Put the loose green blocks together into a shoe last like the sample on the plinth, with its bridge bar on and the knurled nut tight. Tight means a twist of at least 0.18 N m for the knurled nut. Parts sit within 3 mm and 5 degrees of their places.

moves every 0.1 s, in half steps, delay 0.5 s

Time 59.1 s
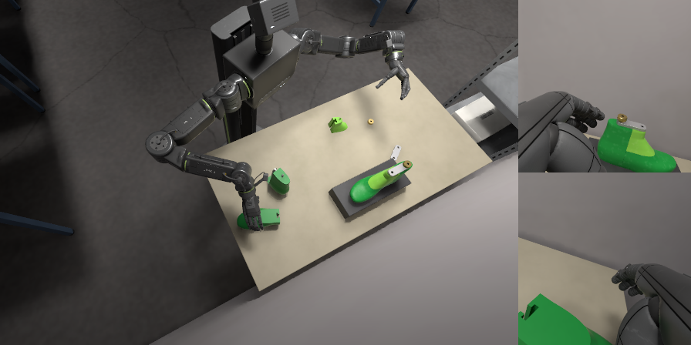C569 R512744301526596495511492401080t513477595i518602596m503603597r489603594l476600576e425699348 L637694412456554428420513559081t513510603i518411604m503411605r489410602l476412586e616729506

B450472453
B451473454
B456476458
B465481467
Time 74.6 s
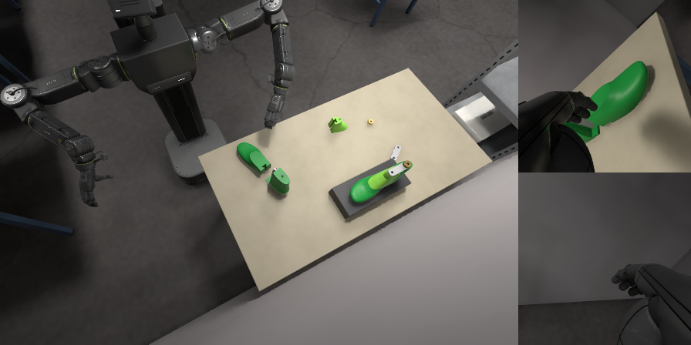C569 R364744318524596488482492402080t513477595i518602596m503603597r489603594l476600576e295699386 L530744417518596480549509587081t512524596i518398596m503398597r490397594l476400576e517684517

hold
hold
hold
hold
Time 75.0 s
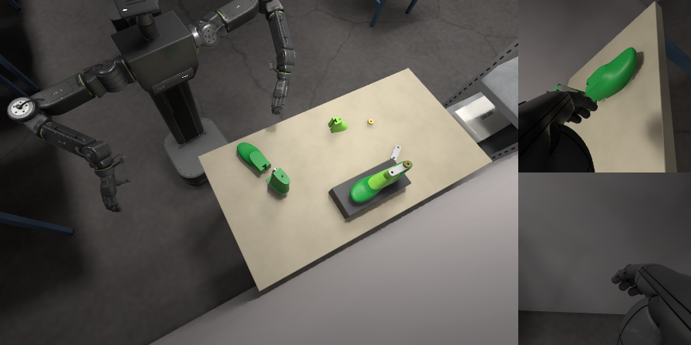C569 R379744316525596490493492401080t513477595i518602596m503603597r489603594l476600576e302699378 L535744432520596482540509591081t512524596i518398596m503398597r490397594l476400576e513684527

Lt500498501i499502502m500508502r500502501
Lt501494504i498506505m500534501r499519505l501508506
Lt502491506i496510507m501557484r500556493l503537513
Lt499489506i496511506m502553466r502564470l506561496
Lt500492504m502530470r503543460l505555470
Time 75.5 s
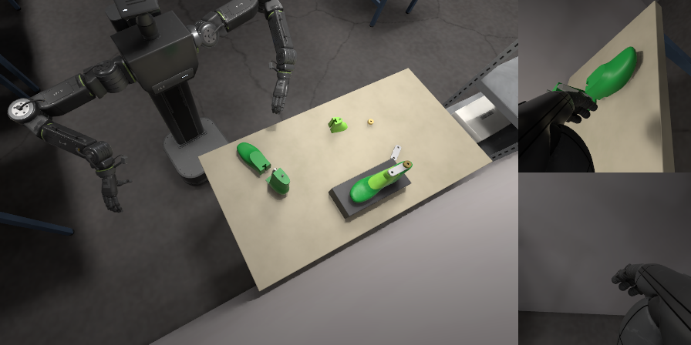C569 R379744316525596491493492401080t513477595i518602596m503603597r489603594l476600576e302699378 L534744432520596482540509591081t512524596i518398596m503398597r490397594l476400576e513684527

Lt499495502r502515469l503530465
Lm500502494r501502489l502507478
Lm500501495r500501495
Lr500500498l501500497
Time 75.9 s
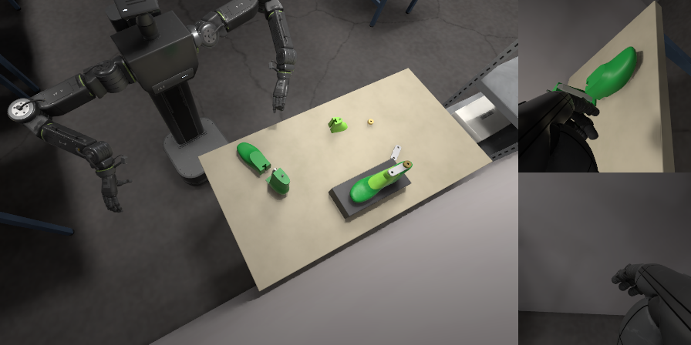C569 R379744316525596491493492401080t513477595i518602596m503603597r489603594l476600576e302699378 L534744432520596482540509591080t514517600i515405601m504445591r489438595l478425588e513684527

Rt500501501i499498502m500492502r500498501
Rt501505504i497494505m500465501r500479505l500491507 Lr500500499
Rt501509506i496490506m501443483r501444494l503463513 Ll500500499
Rt498511506i496489506m502447466r502437471l506439495
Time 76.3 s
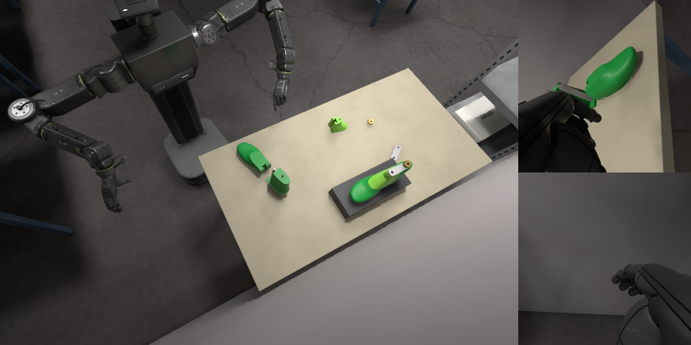C569 R379744316525596491493492401080t513477595i518602596m503603597r489603594l476600576e302699378 L534744432520596482540509591062t512511603i513411604m505463565r492466558l482468554e513684527

Rt500509504r502458460l505446471
Rt500505502r502485472l507473462 Ll500499499
Rm500498494r501497489l503494478
Rm500499496r500499497l500499492
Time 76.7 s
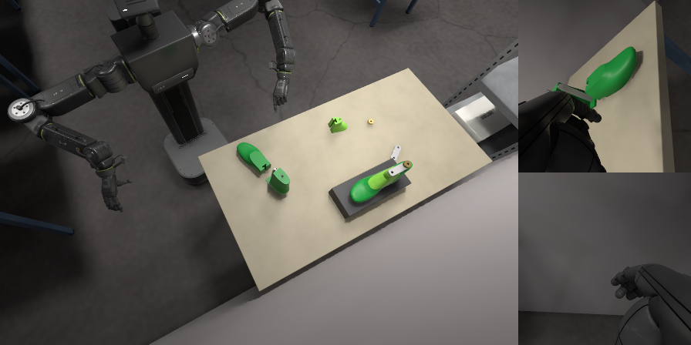C569 R379744316525596491493492401080t513479598i516599599m503579600r489589598l476594581e302699378 L534744432520596482540509591061t512511603i513411604m505464563r492466556l483468551e513684527

R505500503500498500500r500500495l500500498 L498500499499498502500
R531502514501492498500r500501497l499500498 L496502488499492506500
R563506527502486497500m500500499r500500498l500500499 L492504474500484512500
R593508536504480498500r500500499l500500499 L488506462500474516500
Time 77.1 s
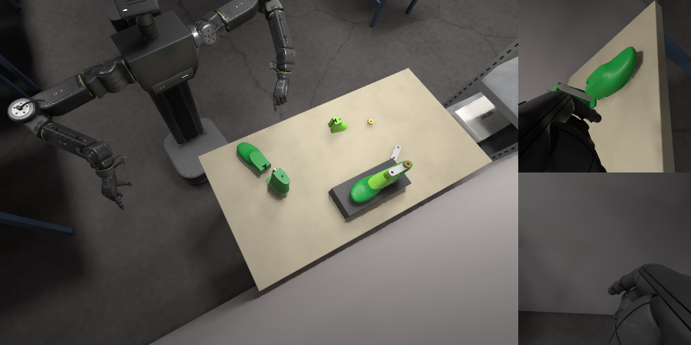C569 R379744316525596491493492401061t513489603i512589604m505537566r492534561l482533555e302699378 L534744432520596482540509591061t512511603i513411604m505464563r492466556l482468550e513684527

R611510545505474496500 L484506453499470521500
R620510550505472496500 L482508449498468522500
R621510551503472495500 L483508447498466522500
R623510552503472495500e583488434 L483508447498466522500
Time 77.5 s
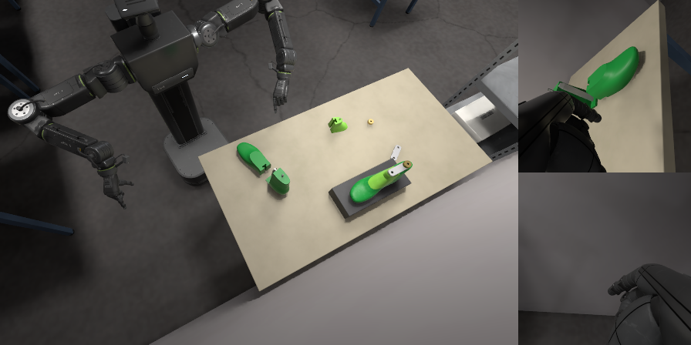C569 R382745317526596492495492400061t513489603i512589604m505537563r492534556l482533551e302699377 L534744430519597482537510592061t512511603i513411604m505464563r492466556l482467550e513685527

R623510552506472494500e588488437 L483508447498466522500
R623512552506470494500e592488442 L484508446498466522500
R621512551506470494500 L483510447497466524500
R622510549503472495500 L483510447497466524500
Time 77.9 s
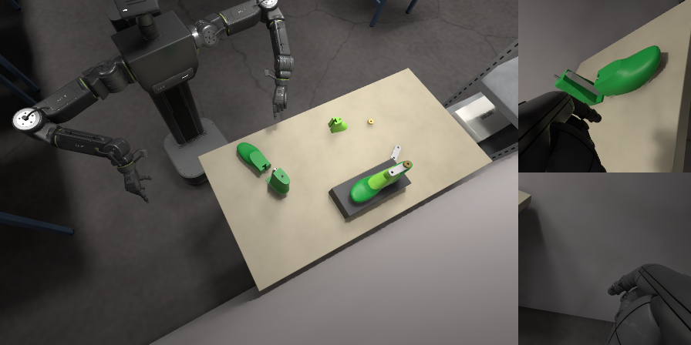C569 R402747324528596498510495401061t513489603i512589604m505537562r492534556l482533550e311697367 L531746422509598485519513597061t512511603i513411604m505464563r492466556l482467550e516693523

R622508549503472495500 L481510446498466522500
R621508551503472495500e610500466 L480510445498466522500
R623508552504472493500e610498474 L480510445498466522500
R625506549506472494500 L481510446498466522500
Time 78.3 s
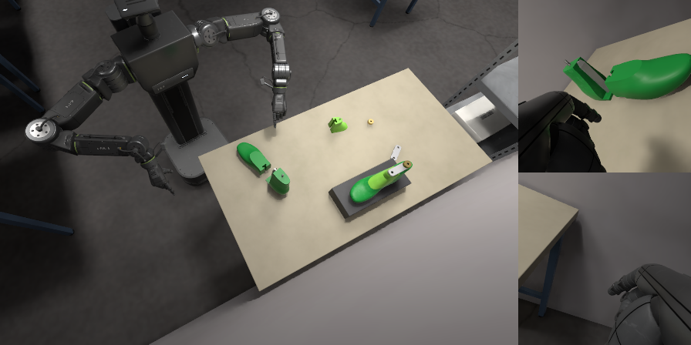C569 R424749333531595506527497404061t513489603i512589604m505537562r492534556l482533550e327695355 L528748412499599485497515599061t512511603i513411604m505464563r492466556l482467550e519707517

R626504547506472494500 L482510449498466522500
R626506547504472493500 L482512449498466522500
R624508546504472493500e613512503 L485512448498466522500
R623510545504472493500e613508511 L485512448498466522500
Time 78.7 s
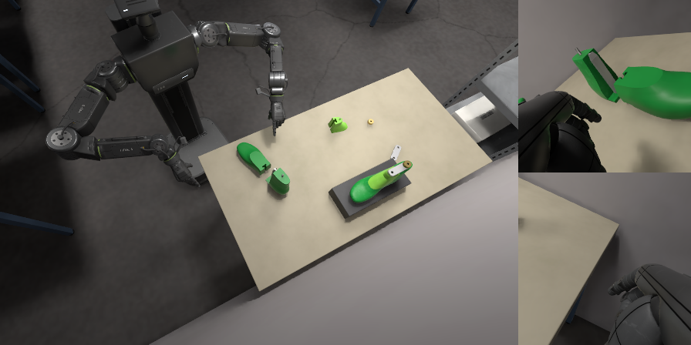C569 R448751343531594515545499411061t513489603i512589604m505537562r492534556l482533550e350695347 L525750401486598483472513595061t512511603i513411604m505464563r492466556l482467550e520720506

R619508543503472495500 L484510450498468522500
R609506541501474494500 L484510453497470520500
R590504534501480494500 L485506460498474515500
R555502522501488494500 L490504475499484509500
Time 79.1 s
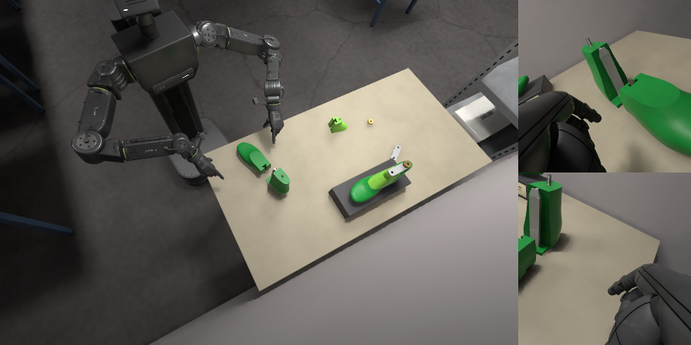C569 R468752351530593522558501418061t513489603i512589604m505537562r492534556l482533550e365696345 L522752393478595479453508588061t512511603i513411604m505464563r492466556l482467550e520726499

hold
R503498502
hold
R498498499500500500500
